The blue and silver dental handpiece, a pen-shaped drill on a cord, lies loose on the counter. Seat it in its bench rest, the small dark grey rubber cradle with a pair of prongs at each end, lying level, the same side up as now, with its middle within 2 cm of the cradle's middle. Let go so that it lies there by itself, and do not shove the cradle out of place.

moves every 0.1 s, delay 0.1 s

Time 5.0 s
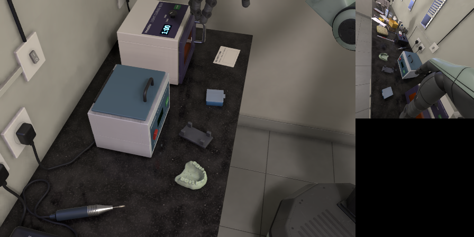C548 R528616451500600500415500448115t519487648i527625649m505626650r484626645e600607420

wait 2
Ri501500500m501500500r500488501
Ri502500500m502500500r500451492
Ri503500500m502500500r502430465
Rm502500500r503442438
Rr503474446
hold
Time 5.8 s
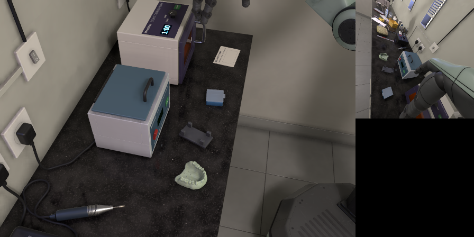C548 R528616451500600500415500448115t519487647i530625649m507626650r486553609e600607420

hold
R500500499i500499500
R499500497500501500500t500504501i500494501m500496500
R497499493500503500500t500507501i500491501m500493500
R494499488499505500500t500509501i500489500m500490500
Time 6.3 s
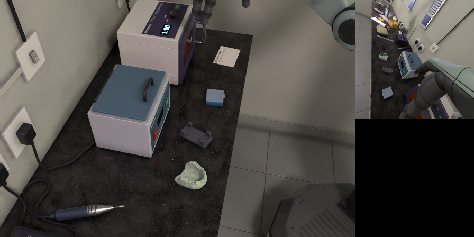C548 R527616451500600500414500449115t520488648i530622650m508625650r486548580e600607419

R491499483499507499500t500510500i500490500m500490500
R487498477499509499500t500510500i500490500m500489500
R484496473499511500500t500511500i500490500m500489500
R484496471499512500500t500511500i500490500m500489500
R483496471499513500500t500511500i500490500m500490500
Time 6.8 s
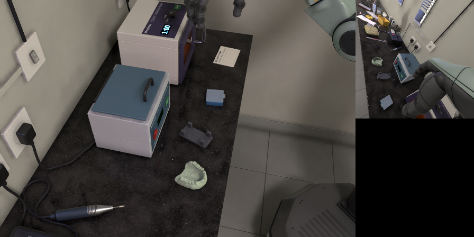C548 R522615440501600498407500462083t520504649i530605650m508608650r486548580e599610413

R483496471498513500500t500511500i500490500m500490500
R483497471498513500500t500510500i500495500m500495500
R482497471499513500500t500503500i500496500m500495500
R482496471499513500500t500502500m500495500
R483496471498513500500m500498500r500501499
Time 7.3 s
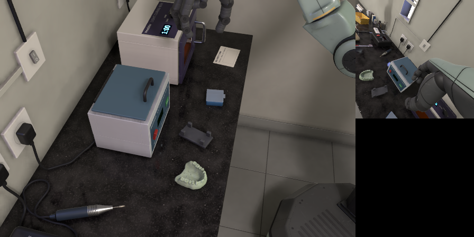C548 R512613424501600495401500486055t520519649i530593650m508595650r486548580e596612402

R482496471498513501500t500509499i500495499m500496499r500501497
R482495472499513501500t500502500i501500500m500499500r501500500
R482495473499512500500r500500501
R481495473499512500500
R481495473498513501500i500501500
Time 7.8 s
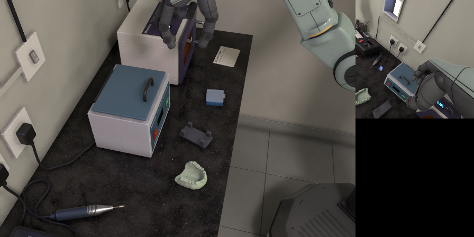C548 R502611409499600492401500511049t520523649i531590650m508591650r487548580e592613393

R482496474498513501500
R482496474499513501500
R481495474499513501500
R481494475499513501500
R482494476499513501500
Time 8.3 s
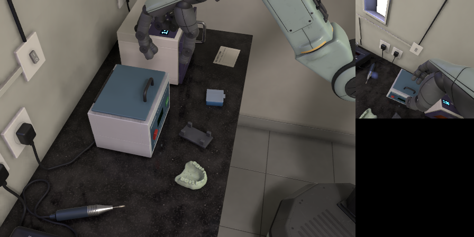C548 R492608394496599490407500536050t520521649i531591650m508591650r486549580e586610383

R482495475499513501500
R482495475499513501500
R481494476499513501500
R481494476499513501500
R481494477499513501500
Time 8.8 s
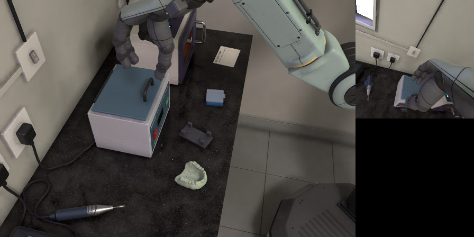C548 R482605380492599489419500558050t520521649i531591650m508591650r486549580e578605373

R480494477499513501500
R480494477499512502500
R481493478499512502500
R482493478499513501500
R481493478500513501500
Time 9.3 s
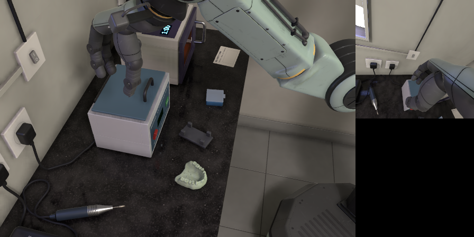C548 R470601367487599489437500578050t520521649i531591650m508591650r486549580e568594361

R480493479500513502500
R480492479499513502500
R481492479499513502500
R480493480500513502500
R480493480500513502500
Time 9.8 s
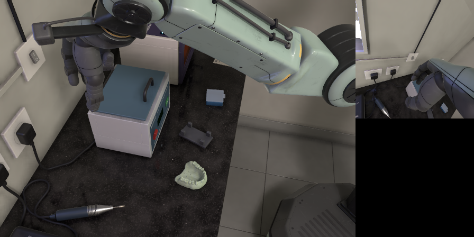C548 R460598356483598492457500590050t520521649i531591650m508591650r486549580e561583353

R481493482499512502500
R483494484499511502500
R485494487500509501500
R487494488500507501500
R491496491500506501500
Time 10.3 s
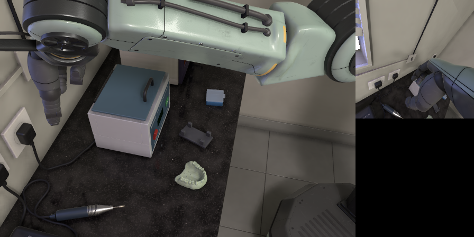C548 R450595347479598495478500597050t520521649i531591650m508591650r486549580e552562345

R494497494500504501500
hold
hold
R500500500
hold
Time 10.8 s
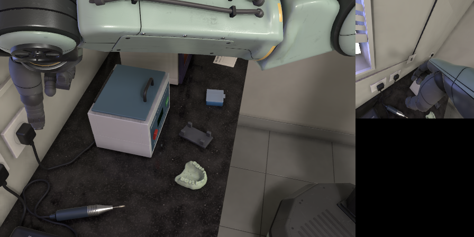C548 R447594344478597497484500599050t520521649i531591650m508591650r486549580e549551343

hold
R500502500
R500505500e500505500
R500510500e500510500
R500514500e500514500
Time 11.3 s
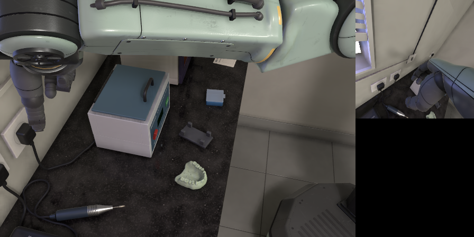C548 R447595344478597497484500599050t520521649i531591650m508591650r486549580e549552343

R500517500e500517500
R500521500e500520500
R500525500e500522500
R500524500e500522500
R500522500e500521500
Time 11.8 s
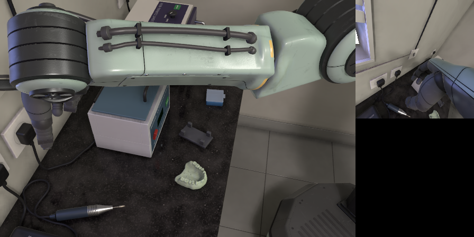C548 R447607344478597497484500599050t520521649i531591650m508591650r486549580e549562343

R500520500e500520500
R501518500e500520500
R501517500e500519500
R500517500e500517500
R500518500e499517500
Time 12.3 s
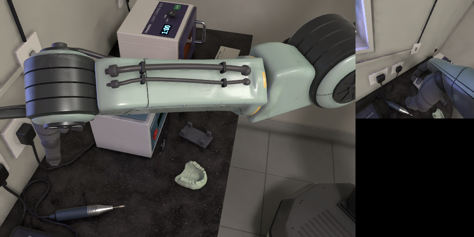C548 R447617344478597497484500599050t520521649i531591650m508591650r486549580e550573343

R500516500e499517500
R500517500e500518500
R500517500e500518500
R500519500e500518500
R500519500e500518500
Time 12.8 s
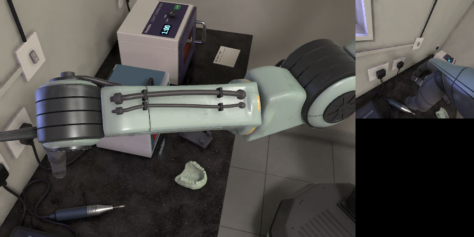C548 R447627344478597497484500599050t520521649i531591650m508591650r486549580e550583343

R500517500e500517500
R500517500e500517500
R500516500e500517500
R500517500e500518500
R500518500e500519500
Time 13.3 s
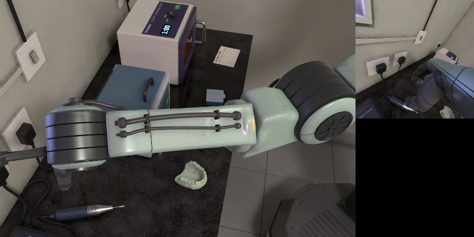C548 R446638344478597497484500599050t520521649i531591650m508591650r486549580e550594343

R500519500e500519500
R500519500e500519500
R500519500e500519500
R501519500e500520500
R501517500e500518500
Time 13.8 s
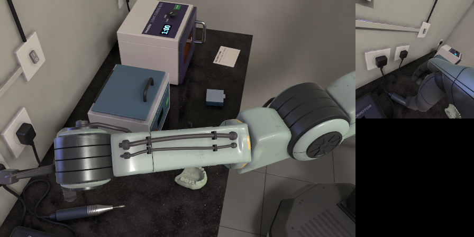C548 R447649344478597497484500599050t520521649i531591650m508591650r486549580e550605343

R500515500e500516500
R500516500e499516500
R500517500e500517500
R500518500e500517500
R500516500e500516500
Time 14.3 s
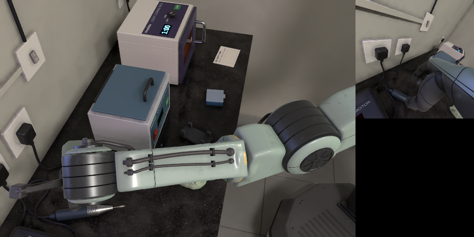C548 R447657344478597497484500599050t520521649i531591650m508591650r486549580e550612343

R500515500e500516500
R500513500e499516500
R500509500e499513500
R500504500e499507500
hold
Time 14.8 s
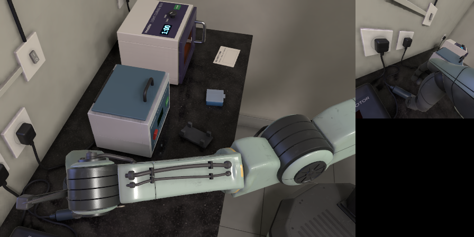C548 R446664344478597497484500599050t520521649i531591650m508591650r486549580e549621343

hold
hold
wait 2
R500501500
R500503500
R500504500
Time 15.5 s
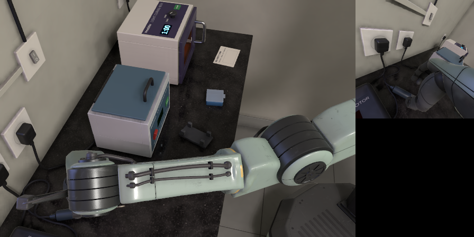C548 R446664344478597497484500599050t520521649i531591650m508591650r486549580e549621343

R501505500
R501506500
R500506500
R500506500
R500505500
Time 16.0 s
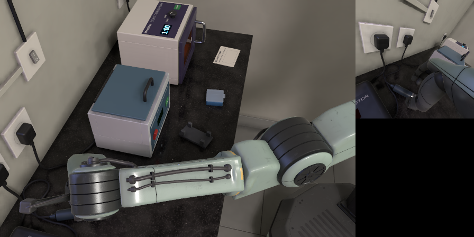C548 R447667344478597497484500599050t520521649i531591650m508591650r486549580e550623343

R500506500
R500505500
R501506500
R500506500
R500506499
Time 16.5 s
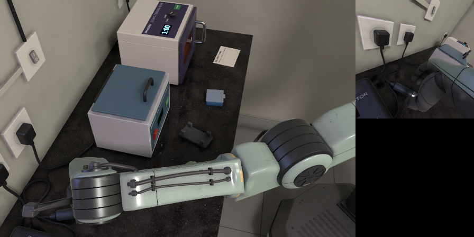C548 R447670344478597497484500599050t520521649i531591650m508591650r486549580e550624343

R500505499
R500505500
R500505500
R501506500
R501506500
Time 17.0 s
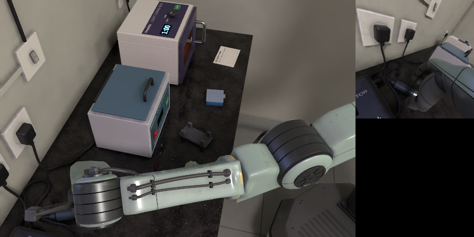C548 R447673344478597497484500599050t520521649i531591650m508591650r486549580e550624343

R500506500
R500505500
R500505500
R500506500
R500506500
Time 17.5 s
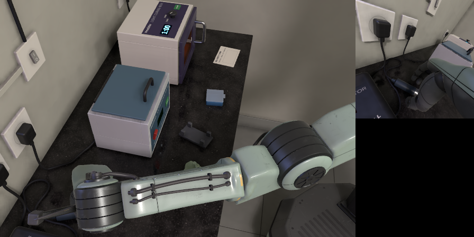C548 R447676344478597497484500599050t520521649i531591650m508591650r486549580e550625343

R500505500
R500504500
hold
hold
Rt500503500i500497500m500497500
Rt500505500i500495500m500495500
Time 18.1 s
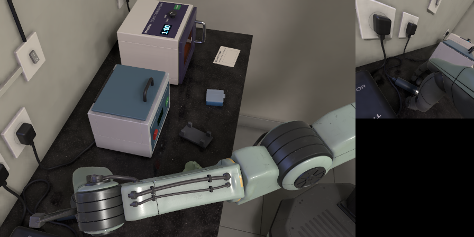C548 R447678344478597497484500599050t520521649i531591650m508591650r486549580e550625343

Rt500505500i500495500
Rt500505500i500495500m500495500
Rt500504500i500495500m500495500
Rt500504500i500495500m500495500
Rt500504500i500495500m500495500
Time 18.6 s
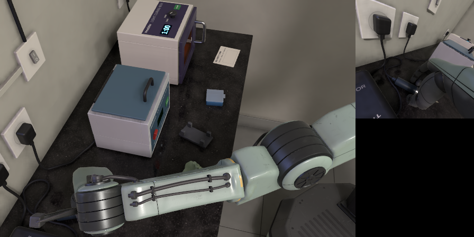C548 R447678344478597497484500599035t520529649i531583650m508584650r486549580e550625343

R500501500t500505500i500495500m500495500
Rt500505500i500495500m500495500
Rt500505500i500494500m500495500
Rt499505500i500494500m500495500
Rt499501500i499500500m500495500
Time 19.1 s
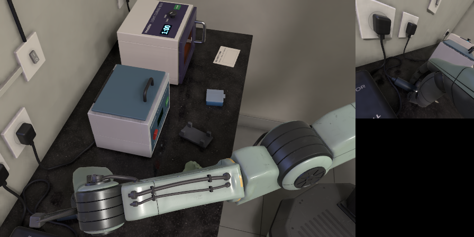C548 R447678344478597497484500599021t520535649i531575651m508576650r486549580e550625343

Rt500503499i499497499m500499500
Rt501510497i499493498m500497498r500500498
Rt501517495i499490497m500494497r500500496
Rt502520494i499489497m499492497
Rr500500496
Rr500500497
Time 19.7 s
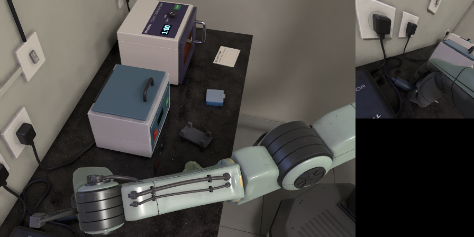C548 R447678344478597497484500599019t520537648i531574650m508575649r486549576e550625343

Rr500500497
Ri498489496r500501497
hold
Rr500501497
hold
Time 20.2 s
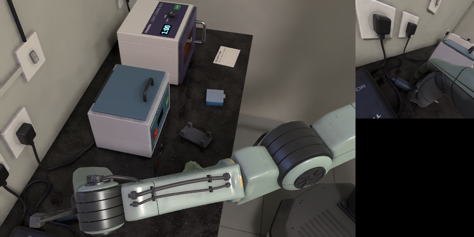C548 R447678344478597497484500599019t520537649i531574650m508575649r486550571e550625343

R500499500i498489497r500501497
R500494500e500493500
R500485500e500484500
R500475500e500478500
R501471500e500478500
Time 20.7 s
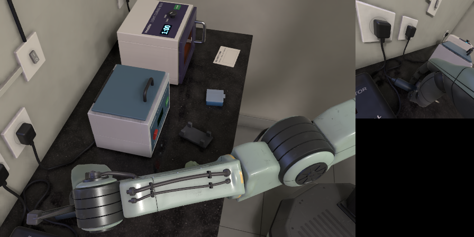C548 R447674344478598497484500599019t520537649i531574650m508575649r486551568e550622343

R501471500e500478500
R500475500e500477500
R500481500e500477500
R500488500e500483500
Re500494499
